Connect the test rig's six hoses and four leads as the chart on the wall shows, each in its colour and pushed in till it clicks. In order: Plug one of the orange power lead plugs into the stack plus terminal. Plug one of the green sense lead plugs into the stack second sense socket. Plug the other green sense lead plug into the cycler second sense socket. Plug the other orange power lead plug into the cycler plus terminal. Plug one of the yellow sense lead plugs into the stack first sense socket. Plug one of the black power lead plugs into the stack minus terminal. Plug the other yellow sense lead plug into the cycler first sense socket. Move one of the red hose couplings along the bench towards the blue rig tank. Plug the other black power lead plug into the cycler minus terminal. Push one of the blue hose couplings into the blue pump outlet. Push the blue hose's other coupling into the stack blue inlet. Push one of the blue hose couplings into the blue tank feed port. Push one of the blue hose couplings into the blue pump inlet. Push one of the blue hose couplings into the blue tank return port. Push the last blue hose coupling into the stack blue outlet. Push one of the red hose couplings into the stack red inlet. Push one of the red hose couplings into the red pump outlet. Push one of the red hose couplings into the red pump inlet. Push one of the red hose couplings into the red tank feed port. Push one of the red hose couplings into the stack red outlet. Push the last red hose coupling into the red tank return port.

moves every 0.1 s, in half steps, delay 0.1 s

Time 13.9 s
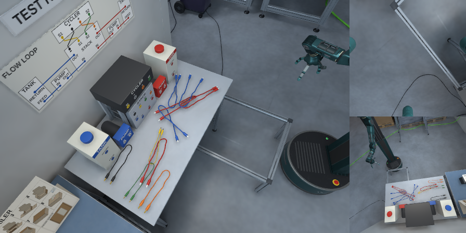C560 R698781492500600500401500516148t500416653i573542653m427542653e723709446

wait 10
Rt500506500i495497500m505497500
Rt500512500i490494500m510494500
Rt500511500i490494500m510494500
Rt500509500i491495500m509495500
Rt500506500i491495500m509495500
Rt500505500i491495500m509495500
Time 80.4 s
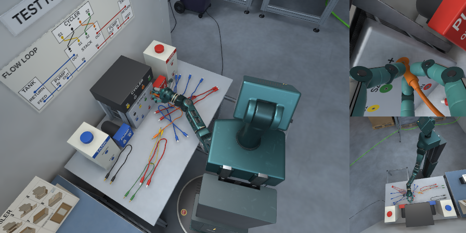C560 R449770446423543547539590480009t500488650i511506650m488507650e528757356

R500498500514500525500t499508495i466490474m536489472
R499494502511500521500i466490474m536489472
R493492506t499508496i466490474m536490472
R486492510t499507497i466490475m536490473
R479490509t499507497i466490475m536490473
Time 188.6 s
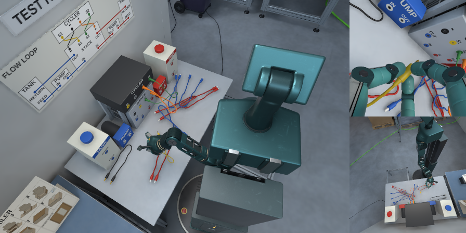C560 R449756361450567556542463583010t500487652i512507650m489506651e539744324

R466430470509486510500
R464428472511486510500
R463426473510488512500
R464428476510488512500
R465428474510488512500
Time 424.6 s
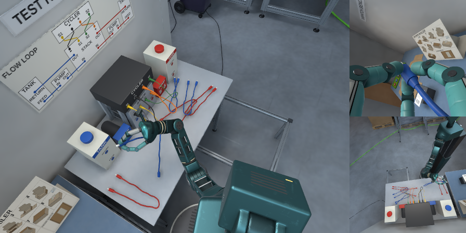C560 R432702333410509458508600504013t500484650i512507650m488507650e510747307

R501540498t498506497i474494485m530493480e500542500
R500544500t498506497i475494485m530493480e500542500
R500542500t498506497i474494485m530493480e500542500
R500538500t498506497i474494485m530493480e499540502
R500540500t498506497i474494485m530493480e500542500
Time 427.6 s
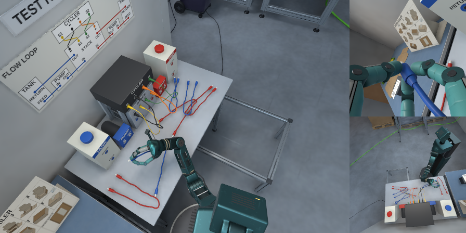C560 R433749333410509457508600504012t500483651i512507651m489506649e510797308

Rt499506498i482496491m521496489
Rt499506498i482496491m521496489
Rt499506498i482496491m520496489
R499502497501506498500t499506497i482495490m520496489
R499506491503520497500t499506497i482495490m520496489
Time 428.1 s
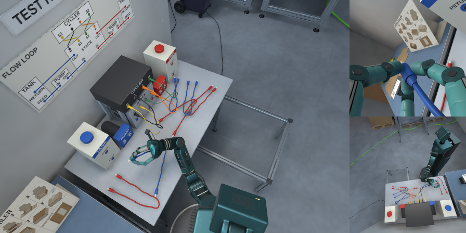C560 R433749333410510458509600504013t500483651i512507651m489506650e510797308

R500514489504536495500t499506497i482495490m520496489
R496522499503550493500t499506497i482495490m520496489
R494528521500558489500t499506497i482495490m520496489
R493538548498560489500t499506497i482495490m520496489
R496546573497560486500t499508497i481495489m521496488
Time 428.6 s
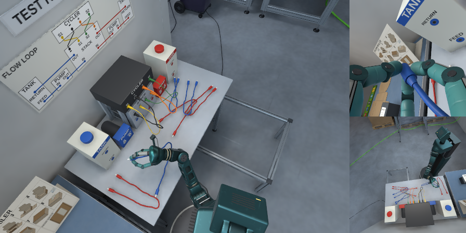C560 R431755336402517496517599501013t500483650i512507651m489506650e514804295

R498554587496558483500t499509496i480494488m522495487
R500558592498552482500t499511495i478492486m524494485
R498566591499546480500t499513494i475491484m526492483
R495570588498540478500t499513494i476491484m526492484
R490574579496532477500t499512494i476491484m526493484
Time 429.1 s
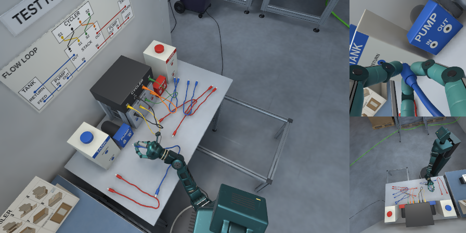C560 R431770360414532540529595488012t500483650i512507650m489506649e515807289

R486574572494524476500t499512494i476491484m526493484
R481574563494518476500t499512494i476491484m526493484
R477570557493512478500t499512494i476491484m526493484
R470566551494510483500t499513494i476491484m525493484
R467556543495508490500t499513493i476491484m525493484
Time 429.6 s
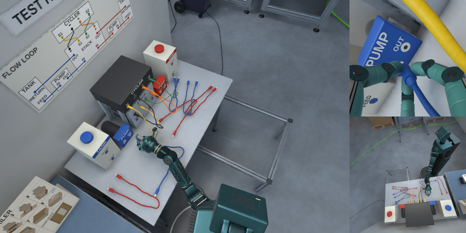C560 R427789378430549552544587477012t500483650i512507650m490506649e510804294

R465542530498504495500t499513493i476491484m525493484
R473526520t499513493i476491484m525493484
Rt499512493i476491484m525493484
R497502501t499512493i476491484m525493484
Rt499513493i476491484m525493484
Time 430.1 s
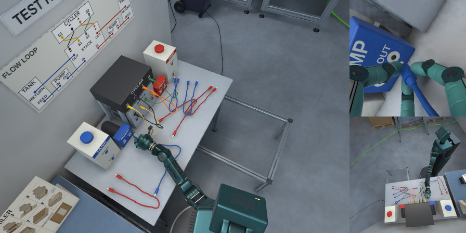C560 R421797383433553553547585474012t500483650i511507650m489506649e505801298

R500500500498500499500t499513494i476491484m525493484
Rt499513494i476491484m525493484
Rt499513494i476491484m525493485
Rt499513494i476491485m525493485
Rt499513493i476491484m525493484
Rt499513493i476491484m525493484
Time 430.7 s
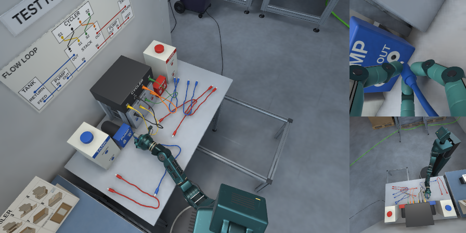C560 R421797383433553552547584474012t500483650i511507650m489506649e505800298

Rt499513493i476491484m525493485
Rt499513493i476491484m525493485
Rt499513493i476491484m525493485
Rt499513493i476490484m525493485
Rt499513493i476490484m525493485
Rt499513493i476490484m525493485
Rt499513493i476490484m525493485
R491500501504498506500t499513493i476490484m525493485
R483500504507496515500t499513493i476490484m525493485
R482502508507496515500t499513493i476490484m525493485
R488500510t499513493i476490484m525493485
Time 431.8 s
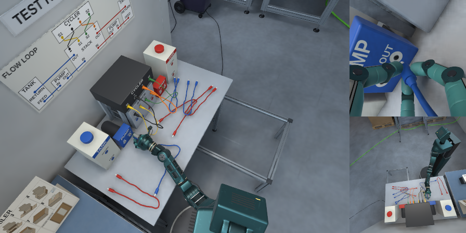C560 R419797384430549553543587477012t500483650i511507650m489506650e505800298

R500500500500500500500t499513493i476490484m524493485
Rt499513493i476490484m524493485
Rt499513493i476490484m524493485
Rt499513493i476490484m524493485
Rt499513493i476490484m524493485
Rt499513493i476490484m524493485
Rt499513493i476490484m524493485
Rt499513493i476490484m524493486
Rt499513493i476490484m524493486
Rt499513493i476490484m524494486
Rt499513493i476490484m524493485
Rt499513493i476490484m524493485
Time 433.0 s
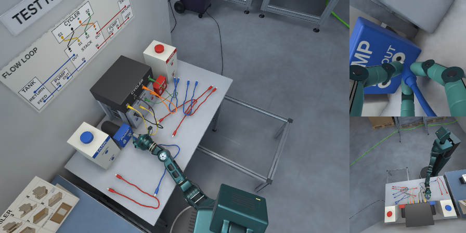C560 R418797384429547553541588477012t500484650i511507650m489506650e505800298

Rt499513493i476490484m524493486
R503500499t499513493i476490484m524494486
R519500490t499513493i476490484m524494486
R535500481t499513493i476490484m524494486
R541498477t499513493i476490484m524494486
R535498481t499513493i476490484m524494486
R519500490t499514493i476490484m524494486
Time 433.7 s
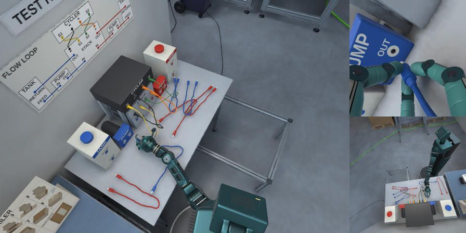C560 R425797380429547553541588477012t500484650i511507650m489506650e509803294

Rt499514493i476490484m524494486
Rt499514493i476490484m524494486
R500500500t499514493i476490484m524494486
Rt499514493i476490484m524494486
Rt499514493i476490484m524494486
Rt499514493i476490484m524494486
Rt499514493i476490484m524494486
Rt499514493i476490484m524494486
Rt499514493i476490484m524494486
Rt499514493i476490484m524494486
Rt499514493i476490484m524494486
R499500502t499514493i476490484m524494486
R492500505t499514493i476490484m524494486
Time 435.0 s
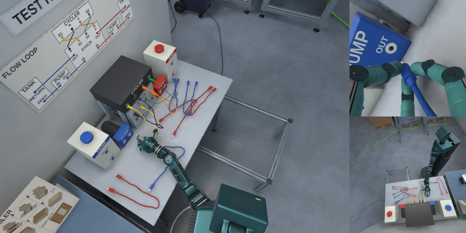C560 R426797379429547553542588477012t500484650i511507650m489506650e511804293

R483500511499500502500t499514492i476490484m524494486
R475500514501500503500t499514492i476490484m523494486
R472500517501498503500t499514493i476490484m523494487
R472500517501498503500t499514493i476490484m523494487
R475500516501500503500t499514493i476490484m523494487
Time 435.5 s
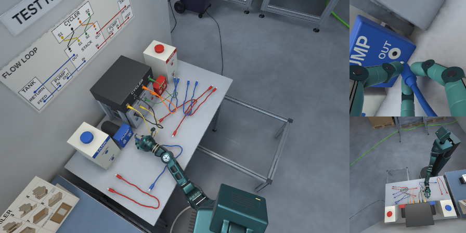C560 R422797382428546552540589478011t500484650i511507650m489506650e508802296

R500500500500500500500t499514493i476490484m524494487
Rt499514492i476490484m524494486
Rt499514492i476490484m524494486
Rt499514493i476490484m523494486
Rt499514493i476490484m524494486
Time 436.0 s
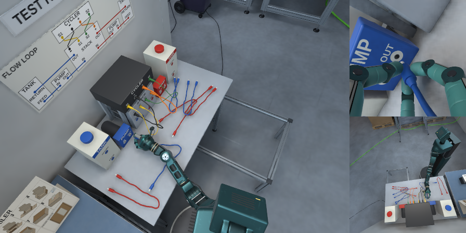C560 R421797383428545552540589478012t500484650i511507650m489506650e507802297

Rt499514493i476490484m524494486
Rt499514492i476490484m523494486
Rt499514492i476490484m523494486
Rt499514492i476490484m523494486
Rt499514493i476490484m523494486
Rt499514493i476490484m523494486
Rt499514493i476490484m523494487
Rt499514493i476490484m523494487
R506500496t499514493i476490484m523494487
R519500490t499514492i476490484m523494486
R532500484t499514492i476490484m523494486
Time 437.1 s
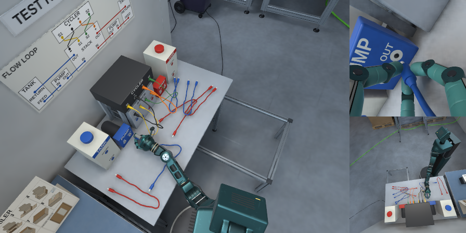C560 R421797382428545552540589478012t500484650i511507650m489506650e507802297

R540498479t499514492i476490484m523494486
R540500479t499514493i476490484m523494487
R532500482t499514493i476490484m523494487
R521500489t499514493i476490484m523494487
R508500495t499514493i476490484m523494487
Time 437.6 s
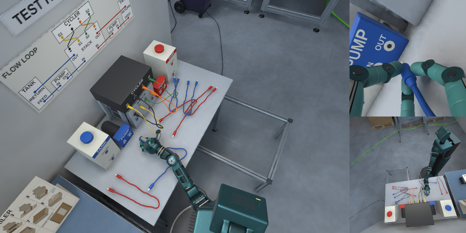C560 R431797378428545552540589478012t500484650i511507650m489506650e513806291

R503500499t499514492i476490484m523494486
Rt499514492i477490484m523494486
Rt499514492i477490484m523494486
Rt499514493i476489484m523494487
Rt499514493i477490484m523494487
Ri477490484m523494486
Rt499514492i477490484m523494486
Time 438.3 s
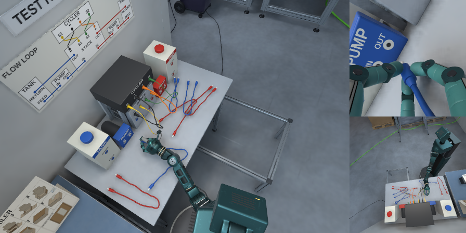C560 R431797377428545552540589478011t500484650i511507650m489506650e514806290

Rt499514492i477490484m523494486
Rt499514492i477490484m523494486
Ri477490484m523494486
Rt499514493i477490485m523494487
R495500502t499514493i477490485m523494487
R486500508t499514493i477490485m523494487
R478500513t499514492i477490484m523494486
R473500516500498500500t499514492i477490484m523494486
R470500517t499514492i477490484m523494486
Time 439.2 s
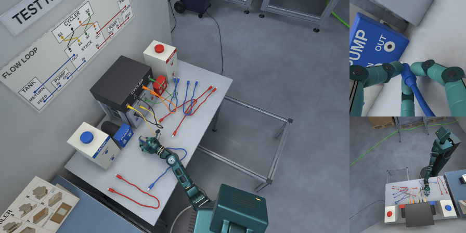C560 R429797379428545552540589478011t500484650i511507650m489506650e512805292

R468500516499498502500t499514493i477490485m523494487
R468500516t499514493i477489485m523494487
R470500519t499514493i477489485m523494487
R473500516t499514492i477489484m523494486
R500502500t499514492i477489484m523494486
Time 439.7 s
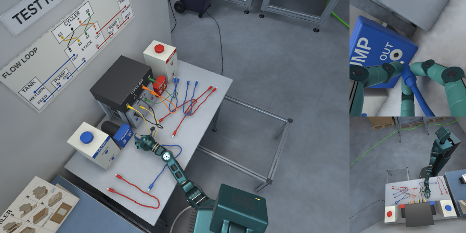C560 R421797383427545551539589478011t500484650i511507650m489506650e508802297

Rt499514492i477489484m523494486
Ri477489484m523494486
Rt499514493i477489485m523494487
Rt499514493i477489485m523494487
Ri477489484m523494486
Rt499514492i477489484m523494486
Rt499514492i477489484m523494486
Rt499514492i477489484m523494486
Rt499514493i477489485m523494487
Rt499514493i477489484m523494487
Rt499514493i477489484m523494487
Rt499514492i477489484m523494486
Rt499514492i477489484m523494486
R510500495t499514492i477489484m523494486
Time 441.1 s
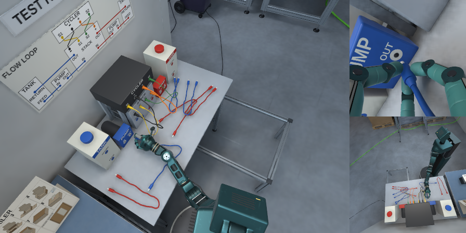C560 R421797383427545551539589478011t500484650i511507650m489506650e508802297

R522500487t499514493i477489485m523494487
R535498481t499514493i477489485m523494487
R545498476i477489484m523494486
R543498477i477489484m523494486
R532500482t499514492i477489484m523494486
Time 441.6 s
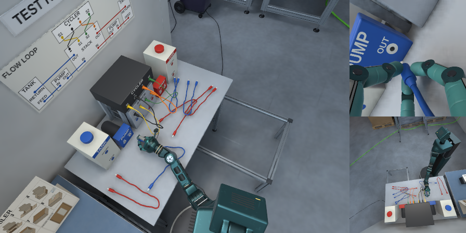C560 R428797379427545551539589478011t500484650i511507650m489506650e512805292

R519500490t499514492i477489484m523494486
Rt499514492i477489484m523494486
Rt499514493i477489485m523494487
Rt499514493i477489485m523494487
R500500500i477489484m523494486
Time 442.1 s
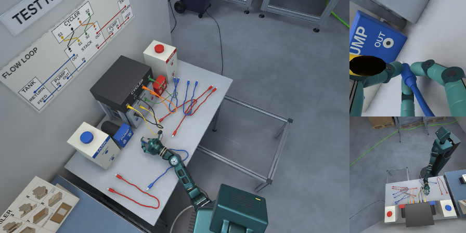C560 R433797376427545551539589478011t500484650i511507650m489506650e515807289

Ri477489484m523494486
Rt499514492i477489484m523494486
Rt499514492i477489484m523494486
Ri477489484m523494486
Rt499514493i477489485m523494487
Rt499514493i477489485m523494487
Ri477489484m523494486
Ri477489484m523494486
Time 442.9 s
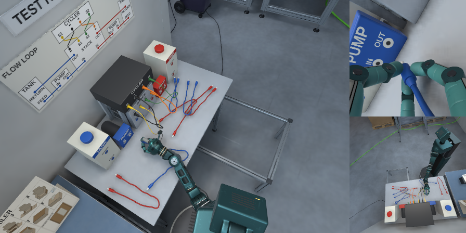C560 R433797376427545551539589478011t500484650i511507650m489506650e515807289

Rt499514492i477489484m523494486
Rt499514492i477489484m523494486
Ri477489484m523494486
Rt499514493i477489485m523494487
Rt499514493i477489485m523494487
Ri477489484m523494486
Ri477489484m523494486
Ri477489484m523494486
Ri477489484m523494486
Ri477489484m523494486
Ri477489484m523494486
Rt499514492i477489484m523494486
Rt499514492i477489484m523494486
Ri477489484m523494486
Rt499514493i477489485m523494487
Rt499514493i477489485m523494487
Rt499514493i477489485m523494487
Ri477489484m523494486
Ri477489484m523494486
Rt499514492i477489484m523494486
Rt499514492i477489484m523494486
Ri477489484m523494486
Ri477489484m523494486
Rt499514493i477489485m523494487
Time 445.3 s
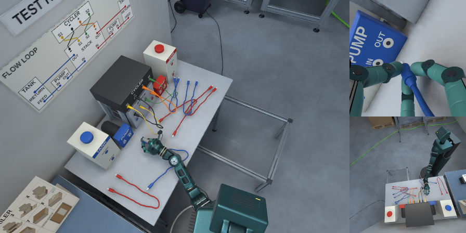C560 R432797376427545551539589478011t500484650i511507650m489506650e515807289

Rt499514493i477489484m523494486
Rt499514493i477489484m523494486
Ri477489484m523494486
Ri477489484m523494486
Ri477489484m523494486
Rt499514492i477489484m523494486
Rt499514492i477489484m523494486
Ri477489484m523494486
Ri477489484m523494486
Rt499514493i477489485m523494487
Rt499514493i477489484m523494486
Rt499514493i477489484m523494486
Ri477489484m523494486
Ri477489484m523494486
Ri477489484m523494486
Ri477489484m523494486
Rt499514492i477489484m523494486
Rt499514492i477489484m523494486
Ri477489484m523494486
Rt499514493i477489485m523494487
Rt499514493i477489485m523494487
Ri477489484m523494486
Ri477489484m523494486
Ri477489484m523494486
Ri477489484m523494486
Ri477489484m523494486
Ri477489484m523494486
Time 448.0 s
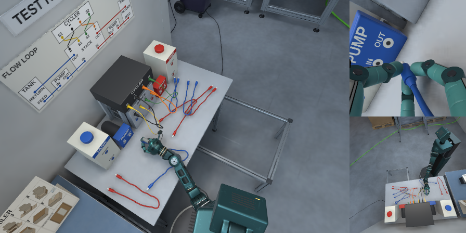C560 R432797376427545551539589478011t500484650i511507650m489506650e515807289

Ri477489484m523494486
Ri477489484m523494486
Ri477489484m523494486
Ri477489484m523494486
Ri477489484m523494486
Ri477489484m523494486
Ri477489484m523494486
Ri477489484m523494486
Ri477489484m523494486
Ri477489484m523494486
Ri477489484m523494486
Ri477489484m523494486
Ri477489484m523494486
Ri477489484m523494486
Ri477489484m523494486
Ri477489484m523494486
R503490497504500501500i477489484m523494486
R510470489510502502500i477489484m523494486
R521446478520506503500i477489484m523494486
R529422468530508507500i477489484m523494486
R526412469537508503500i477489484m523494486
R511416483546508498500i477489484m523494486
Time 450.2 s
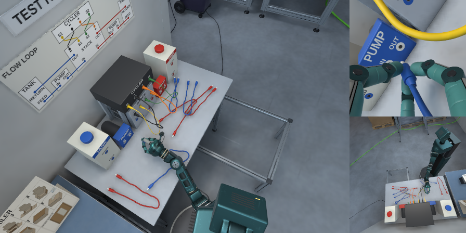C560 R436786373427535559536593489011t500484650i511507650m489506650e517808285

R483446506543504488500i477489484m523494486
R450500532527496478500i477489484m523494486
R430542551510490472500i477489484m523494486
R429560555502490471500i477489484m523494486
R441556544498490476500i477489484m523494486
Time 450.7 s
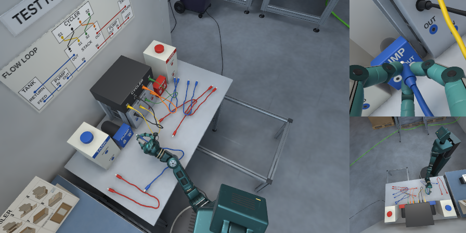C560 R429779376431526567548586516011t500484650i511507650m489506650e512806291

R457544531496492482500i477489484m523494486
R473528520498496489500t499514492i477489484m523494486
Rt499514492i477489484m523494486
Rt499514493i477489485m523494487
R500500500498500499500t499514493i477489485m523494487
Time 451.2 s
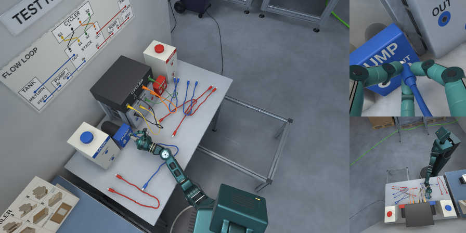C560 R419789384432536564559579518011t500484650i511507650m489506650e506800299

Rt499514493i477489485m523494487
R500500500i477489484m523494486
Ri478489484m523494486
Ri478489484m523494486
Ri478489484m523494486
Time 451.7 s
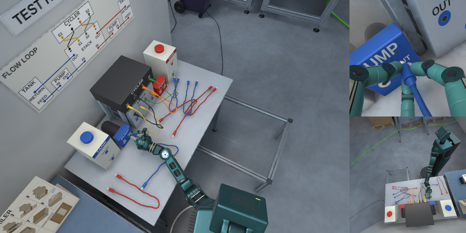C560 R419789384432537563559579518011t500484650i511506650m489506650e506800299

R500502500t499514493i478489485m523494486
Rt499514492i478489485m523494486e503492499
Rt499514492i478489485m523494486e503482497
Rt499514493i478489485m523493486e504474495
Rt499514493i478489485m523493486e505470493
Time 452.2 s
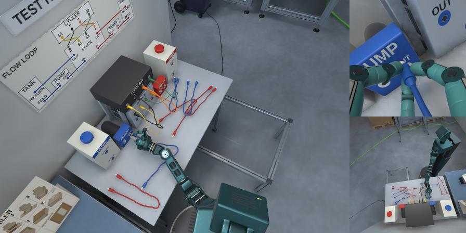C560 R419789384432537563559579517011t500484650i511506650m489506650e506799299

Rt499514493i478489485m523493486e504468495
Rt499514493i478489485m523493486e504468495
R500500500t499514493i478489485m523493486e503472497
Rt499514492i478489485m523493486e503478499
Rt499514492i478489485m523493486
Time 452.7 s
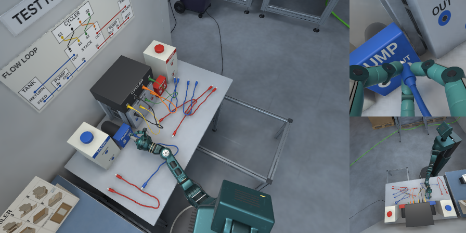C560 R419789384432537563559579518011t500484650i511506650m489506650e507791297

Rt499514492i478489485m523493486
Rt499514493i478489485m523493486
Rt499514493i478489485m523493486
Rt499514493i478489485m523493486
Rt499514493i478489485m523493486
R500498500t499514493i478489485m523493486
Rt499514492i478489485m523493486
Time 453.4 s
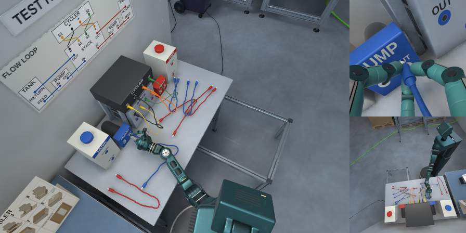C560 R419789384432537563559579517011t500484650i511506650m489506650e507789297

Rt499514492i478489485m523493486
Rt499514492i478489485m523493486
Rt499514493i478489485m523493486
R503514499t499514493i478489485m523493486
R505530498t499514493i478489485m523493486
R508538496t499514493i478489485m523493486
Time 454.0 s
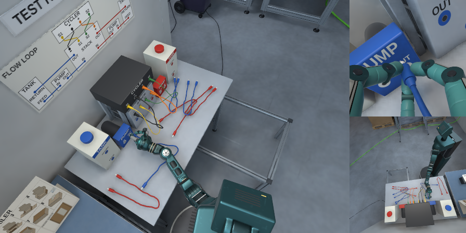C560 R419790384432537563559579518011t500484650i511506650m489506650e507789297

R506534496t499514493i478489486m523493486
R503524497t499514493i478489486m523493486
Rt499514492i478489485m523493485
Ri478489485m523493486
Rt499514493i478489485m523493486
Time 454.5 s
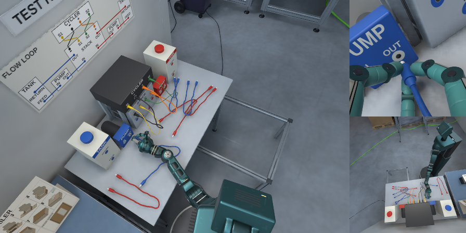C560 R420797383432537563559579518011t500484650i511506650m489506650e508790296

Rt499514493i478489485m523493486
Rt499514493i478489485m523493486
Rt499514493i478489485m523493486
Rt499514493i478489485m523493486
Rt499514493i478489485m523493486
Ri478489485m523493486
Rt499514492i478489485m523493486
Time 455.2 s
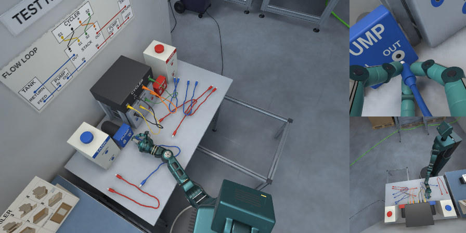C560 R420797383432537563559579517011t500484650i511506650m489506650e508790296

Rt499514492i478489485m523493486
Ri478489485m523493486
R499500502t499514493i478489485m523493486
R492502505500496500500t499514493i478489485m523493486
R483502511t499514493i478489485m523493486
R482500513500496500500t499514493i478489485m523493486
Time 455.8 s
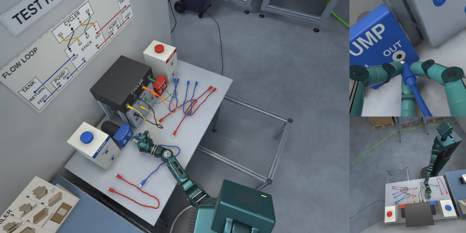C560 R419797384431537562559579518011t500484650i511507650m489506650e508790296

R486500508t499514493i478489485m523493486
R489500507t499514493i478489485m523493486
R490502505i478489485m523493486
R490500505t499514492i478489485m523493486
R490498505t499514492i478489485m523493486
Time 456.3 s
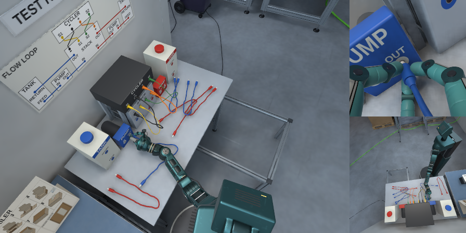C560 R416797386430537561559579519011t500484650i511506650m489506650e505787300

R492500504t499514493i478489485m523493486
Rt499514493i478489485m523493486
Rt499514493i478489485m523493486
Rt499514493i478489485m523493486
Rt499517490i474487481m527491482
R489502507501498503500t499520489i472485478m530489479
R484504509502498505500t499520488i471485477m530489478
